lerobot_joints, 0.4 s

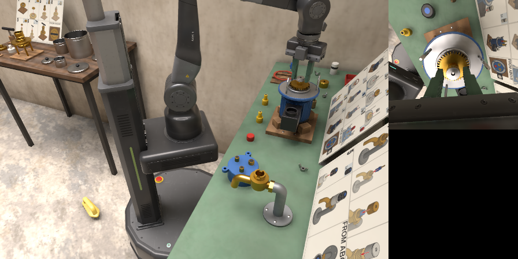R joints 11 16 88 0 76 130, 450 -140 967, 0 0 -100, 63 -77 0, 35. Torso joints 320. Base. Camera -49 -948 1459, 12 78 -61, 98 -20 -6
{"j1.pos": 10.6, "j2.pos": 16.2, "j3.pos": 88.0, "j4.pos": -0.1, "j5.pos": 75.8, "j6.pos": 130.1, "grip.pos": 32, "t1.pos": 320.3, "forward.pos": 0.0, "left.pos": 0.0, "turn_left.pos": 0.0}

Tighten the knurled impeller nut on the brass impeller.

{"j1.pos": 10.6, "j2.pos": 16.2, "j3.pos": 88.1, "j4.pos": -0.1, "j5.pos": 75.6, "j6.pos": 74.4, "grip.pos": 32, "t1.pos": 320.3, "forward.pos": 0.0, "left.pos": 0.1, "turn_left.pos": 0.0}
